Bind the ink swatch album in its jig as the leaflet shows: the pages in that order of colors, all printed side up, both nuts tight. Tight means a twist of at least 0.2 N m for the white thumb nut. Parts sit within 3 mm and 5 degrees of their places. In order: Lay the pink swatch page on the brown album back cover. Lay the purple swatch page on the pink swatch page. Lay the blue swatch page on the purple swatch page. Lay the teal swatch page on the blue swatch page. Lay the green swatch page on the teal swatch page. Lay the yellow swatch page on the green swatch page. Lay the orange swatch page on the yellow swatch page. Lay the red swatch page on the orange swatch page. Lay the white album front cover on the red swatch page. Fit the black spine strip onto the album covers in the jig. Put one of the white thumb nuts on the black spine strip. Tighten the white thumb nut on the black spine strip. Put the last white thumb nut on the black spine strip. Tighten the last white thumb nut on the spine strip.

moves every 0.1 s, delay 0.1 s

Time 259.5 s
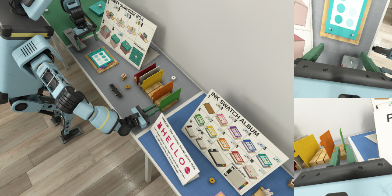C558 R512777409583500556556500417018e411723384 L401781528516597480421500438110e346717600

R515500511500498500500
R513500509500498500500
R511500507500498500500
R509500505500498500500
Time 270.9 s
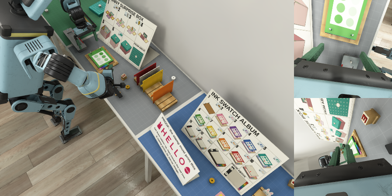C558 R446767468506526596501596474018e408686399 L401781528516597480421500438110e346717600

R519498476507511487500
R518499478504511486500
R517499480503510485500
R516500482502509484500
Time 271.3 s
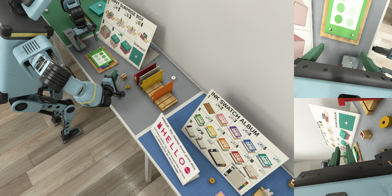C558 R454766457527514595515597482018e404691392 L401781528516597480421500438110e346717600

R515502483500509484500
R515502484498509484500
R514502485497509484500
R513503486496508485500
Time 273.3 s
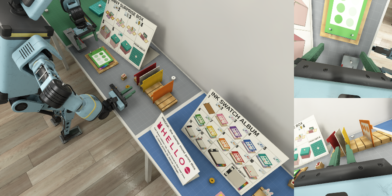C558 R478775435577500564563515424018e403707382 L401781528516597480421500438110e347717600

R525506512493503494500
R525505515496501497500
R522502515
R518500513
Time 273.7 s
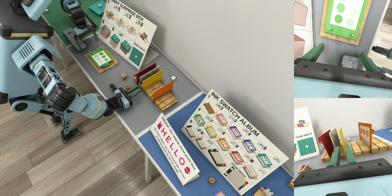C558 R487777439580500560560500420018e406714382 L401781528516597480421500438110e346717600

R515499511
R513500510
R511500509
R508500506
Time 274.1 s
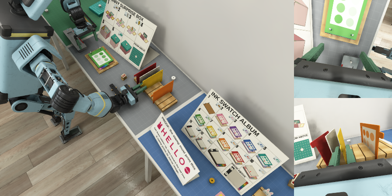C558 R494777444580500560560500420018e408719383 L401781528516597480421500438110e347717600

R505499504
hold
hold
R500501500
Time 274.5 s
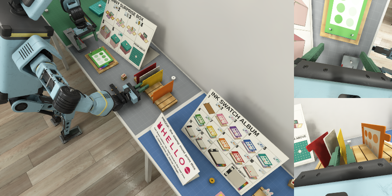C558 R497777446580500560560500420018e409721383 L401781528516597480421500438110e347717600

hold
R500500500500500500482
hold
hold
hold
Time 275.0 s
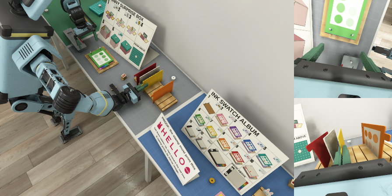C558 R497777446580500560560500420001e409721383 L401781528516597480421500438110e347717600

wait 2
R500496500
R500491500
R500483500
R499476499
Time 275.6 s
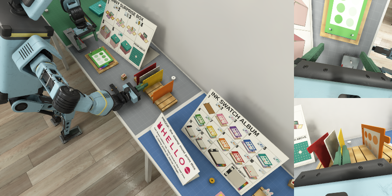C558 R497775446580500560560500420001e409719383 L401781528516597480421500438110e347717600

R495467497
R491461494
R487457490e475465496
R484456489
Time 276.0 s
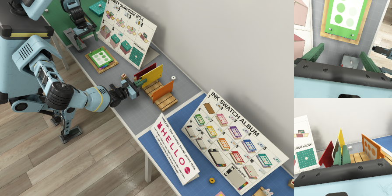C558 R495762445580500560560500420001e403709382 L401781528516597480421500438110e347717600

R482458490502498501500
R482463495504496503500
R482477503506493505500
R482489510509490507500
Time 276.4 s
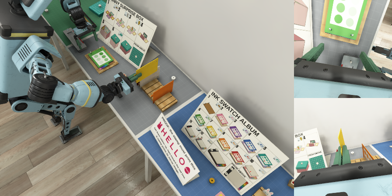C558 R488744441579500562562504421001e391694382 L401781528516597480421500438110e347717600

R484497512510488509500
R484499513510488510500
R484500513509488510500
R483501514509488510500
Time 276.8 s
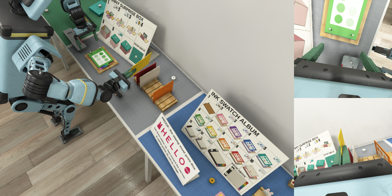C558 R480741446568500574572522434001e389691383 L401781528516597480421500438110e347717600

R484501514508488511500
R485501514508488511500
R485502513507488512500
R484503514507488512500
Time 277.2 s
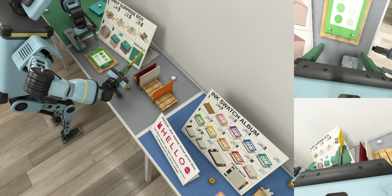C558 R473742452554500584577541451001e391689385 L401781528516597480421500438110e347717600

R484502514506488512500
R484503514506488512500
R485503513505488512500
R485504513504488512500
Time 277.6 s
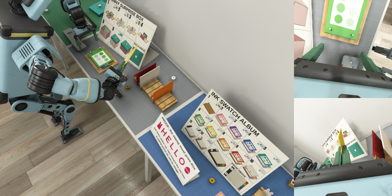C558 R466743457538500593575559469001e394689387 L401781528516597480421500438110e347717600

R485504514504488513500
R485504514504488513500
R485504514503488513500
R485505514502488513500
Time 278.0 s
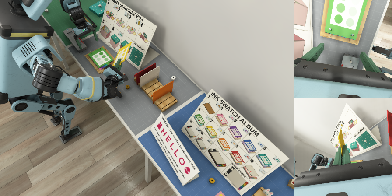C558 R460745463521500598566574486001e399689389 L401781528516597480421500438110e347717600

R485505514501488513500
R486505514500488513500
R486506514499488513500
R485507514499488512500
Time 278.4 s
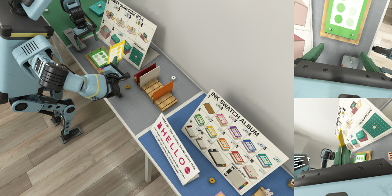C558 R454747469503501600552586498001e404690392 L401781528516597480421500438110e347717600

R484507514498488512500
R484508514497488513500
R485509514496487512500
R485509514495487512500
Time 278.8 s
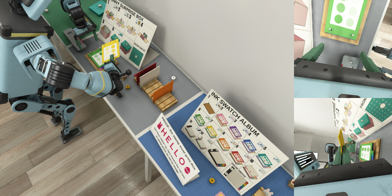C558 R447750476485502599535594503001e409692395 L401781528516597480421500438110e347717600

R485510515494488511500
R485511516493488510500
R485513517492487509500e516507513
R484514518491487508500
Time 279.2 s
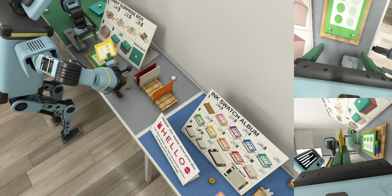C558 R440754482466507594518598500001e416694400 L401781528516597480421500438110e347717600

R483518520490487507500e520502526
R483522524490487505500e524497540
R485527526492489501500
R487530526494492498500
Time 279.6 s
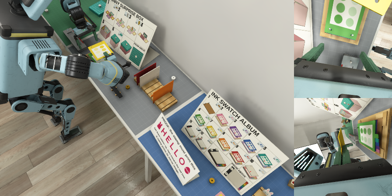C558 R433762491447514584509599489001e425695412 L401781528516597480421500438110e347717600

R491528520497496498500
R495523514498499498500
R499517509499500499500
R501511505
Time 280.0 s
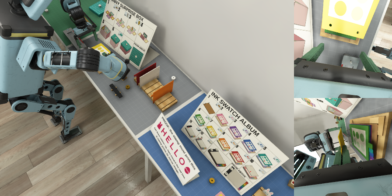C558 R429774500441520578512598483001e432700422 L401781528516597480421500438110e347717600

hold
R500501500
hold
hold
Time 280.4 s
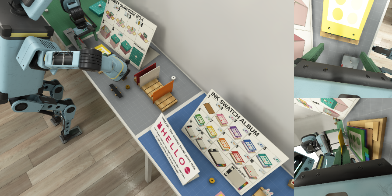C558 R429777501441521578512598483001e433702424 L401781528516597480421500438110e347717600

R499502500
R499503500
R499503500
R500503500
R500505500
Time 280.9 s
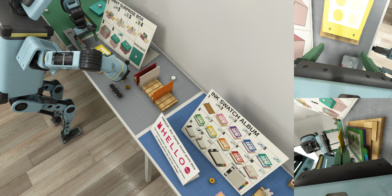C558 R429778501441521578512598483001e434703424 L401781528516597480421500438110e347717600

R500506500
R500506500
R500505500
R500505500
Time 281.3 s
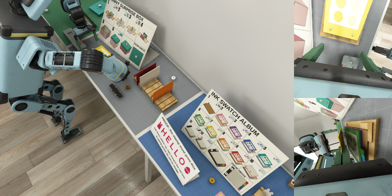C558 R429780501441521578512598483001e435704425 L401781528516597480421500438110e346717600

R500505500
hold
R500501500
hold
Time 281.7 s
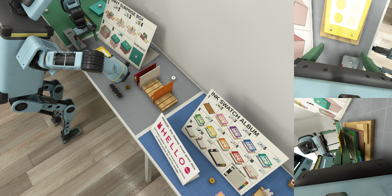C558 R429782501441521578512598483001e435706425 L401781528516597480421500438110e346717600

hold
R500500500500500500527
hold
hold
hold
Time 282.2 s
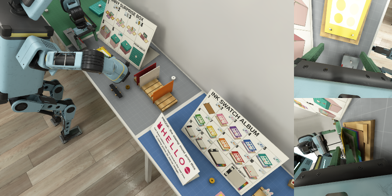C558 R429782501441521578512598483023e435706425 L401781528516597480421500438110e347717600

hold
hold
R501500500499501500500
R502500498498502499500
R503500495496503497500
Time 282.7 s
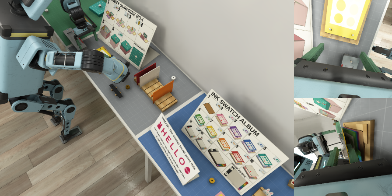C558 R429782501442522578512598482028e435705425 L401781528516597480421500438110e346717600

R504500491494505496500
R505500488493507495500
R507500486493507495500
R508500485494505496500
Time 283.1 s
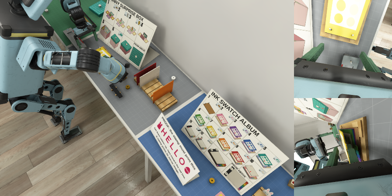C558 R431782497450532581517595473028e432700422 L401781528516597480421500438110e346717600

R508499485495503497500
R507499487497502498500
R505500490
R503500494
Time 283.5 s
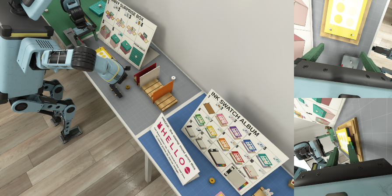C558 R434781491455539581519592466028e428695419 L401781528516597480421500438110e346717600

R501500498499500500500
hold
hold
hold
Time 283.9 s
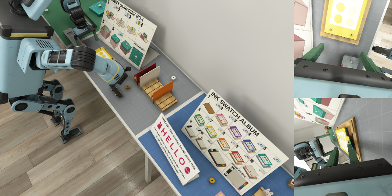C558 R435781490455539580519592465028e428694419 L401781528516597480421500438110e346717600

R501497496500503500490
R501493493500507500500
R501489491501509500500
R502487489501511500500e483490480
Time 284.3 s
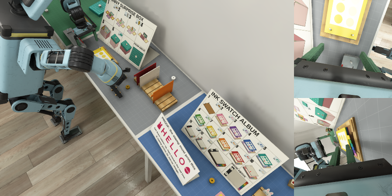C558 R435779488461539583517592464018e426693417 L401781528516597480421500438110e347717600

R507485482501514500500
R512484474502517501500
R517484468503518501500
R520486466505517501500
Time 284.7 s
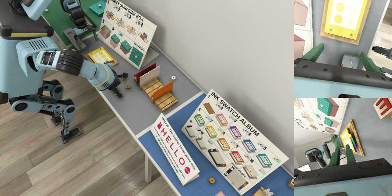C558 R439773479480537591508593464018e417688408 L401781528516597480421500438110e346717600

R523488466507516500500
R526491465508516499500
R527493465508515496500
R527494464508514493500
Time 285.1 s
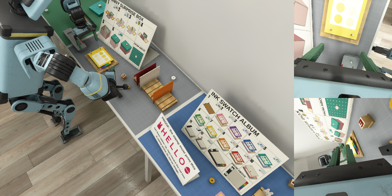C558 R449768464503528596501596472018e410686401 L401781528516597480421500438110e346717600

R527496465508512490500
R526498467507511488500
R524499470505511486500
R522499472503510485500
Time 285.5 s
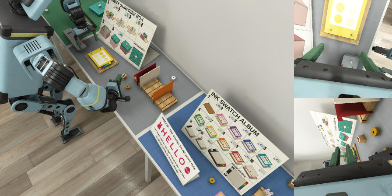C558 R460767449524515596512598482018e407692393 L401781528516597480421500438110e346717600

R521500475501509484500e495515487
R521501476500509483500
R519502478499509484500
R518502480498509484500
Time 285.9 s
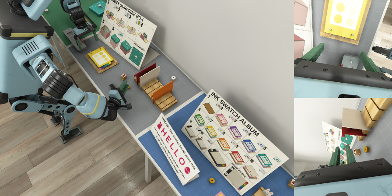C558 R469767438539506592533592480018e405698388 L401781528516597480421500438110e346717600

R517502481496509484500
R515504482495509484500
R515504483493509485500
R515504484492508486500
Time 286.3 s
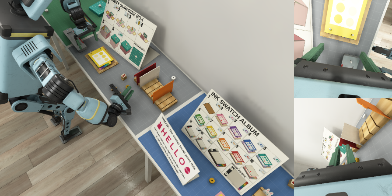C558 R476768430551501586550581469018e405703386 L401781528516597480421500438110e346717600

R514504486491508486500
R513504487491508486500
R512504487490507486500
R512505488490507487500
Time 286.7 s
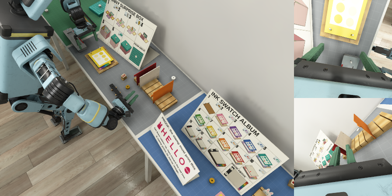C558 R482770424561500579561564453018e405706384 L401781528516597480421500438110e346717600

R512505489489507487500
R511505490489507488500
R510505491488507488500
R510506492488508488500
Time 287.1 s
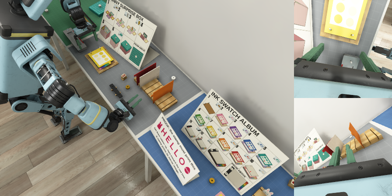C558 R487772419569500573566543438018e405708384 L401781528516597480421500438110e346717600

R511506493488507488500
R511506494487507488500
R511505495487507489500
R512506498488507490500
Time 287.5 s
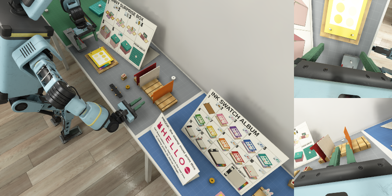C558 R492774417576500565564517425018e406711383 L401781528516597480421500438110e346717600

R519506504490505492500
R526506510493503494500
R526504514496501497500
R522502515
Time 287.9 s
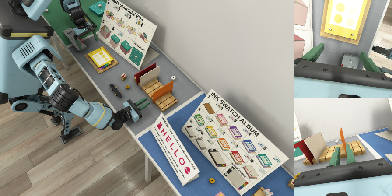C558 R501777419580500560560500420018e408716383 L401781528516597480421500438110e346717600

R517500513
R515500512
R512500510
R510500508
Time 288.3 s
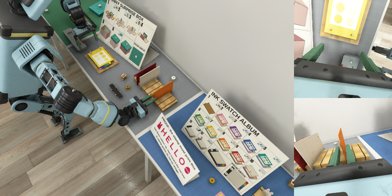C558 R508777425580500560560500420018e410722384 L401781528516597480421500438110e347717600

R507500506
R505500504
R503500502
hold
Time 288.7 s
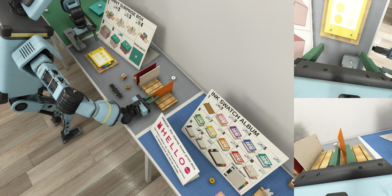C558 R511777427580500560560500420018e411724384 L401781528516597480421500438110e347717600

hold
hold
R500500500500500500482
hold
hold
